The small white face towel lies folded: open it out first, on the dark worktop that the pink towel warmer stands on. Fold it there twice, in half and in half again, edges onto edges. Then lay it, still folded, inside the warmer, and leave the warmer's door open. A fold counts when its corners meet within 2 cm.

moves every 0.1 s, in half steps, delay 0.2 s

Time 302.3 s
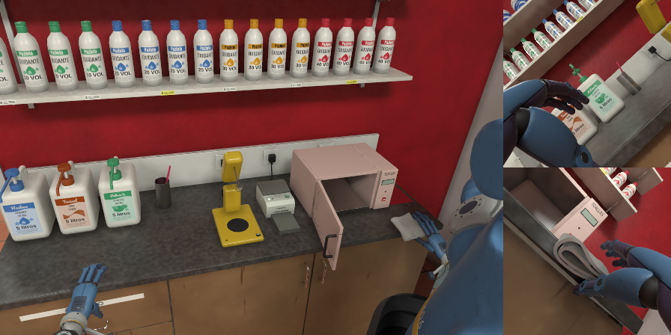C530 R685750544478556580485417554086t523561641i527657615m504665623r483653620e711624521 L394721446495565576504576436116t515527639i523389642m506389642r490388637e485713310

R501488492t500498501
R500488494t499500500
R502488494t500501500
R502488494t500503499
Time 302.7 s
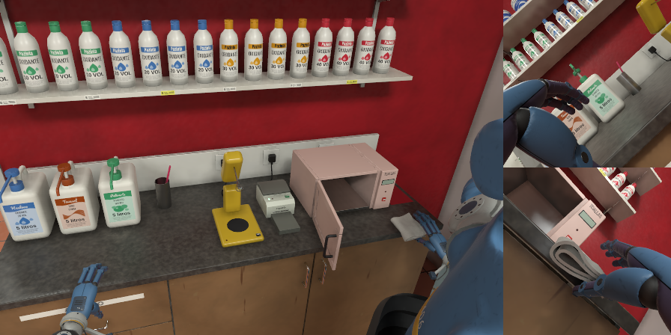C530 R685748543478556580485417554088t523559642i527657615m504665623r483653620e712623520 L394721446495565576504576436116t515527639i523389642m506389642r490388637e485713310

R501490496t501504499
R501492496
hold
hold
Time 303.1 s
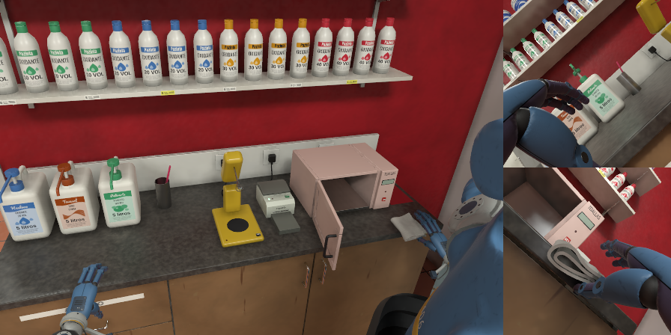C530 R685747542478556580485417554084t523562641i527657615m504665623r483653620e713621520 L394721446495565576504576436116t515527639i523389642m506389642r490388637e485713310

hold
R501494498502500501500
R501492498
R501490498502500501500
R500486500504500501500
R498484499504500501500e492500503
